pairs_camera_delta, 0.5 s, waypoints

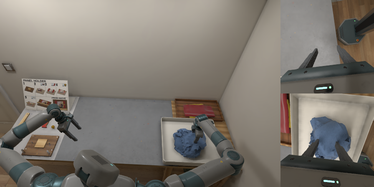R 423 334 1416, 6 61 79, -4 79 -61, 71. L -441 282 1277, 32 68 66, -4 70 -71, 84. Base. Camera 1349, 2 -71 -70

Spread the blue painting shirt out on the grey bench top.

R: position x=+1 y=+15 z=+19 | L: position x=+0 y=+0 z=+0 | base forward=+0 left=+0 turn_left=+0.0
